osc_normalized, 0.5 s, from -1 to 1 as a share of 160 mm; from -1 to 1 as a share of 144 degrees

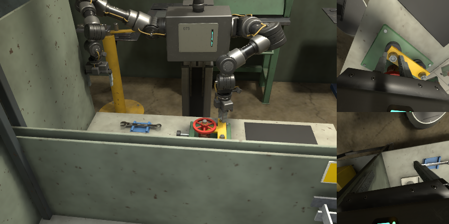R 362 -520 204, 0 0 -100, 0 100 0, 110. L 536 120 116, 0 0 -100, 94 34 0, 31. Camera 1691 -22 1019, -80 -8 -60, -7 100 -4

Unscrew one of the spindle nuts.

[0.001, 0.001, 0.000, 0.000, 0.000, 0.000, -1.00, 0.002, -0.005, 0.001, 0.000, -0.001, -0.444, 0.43]
